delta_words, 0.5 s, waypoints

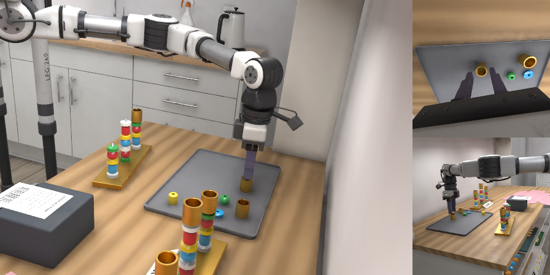R 133 376 763, 1 100 1, -15 1 -99, 37. Base. Camera 436, 3 37 93, 100 -9 0

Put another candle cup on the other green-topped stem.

R down 30 away 1 tipaway 0 B500500500
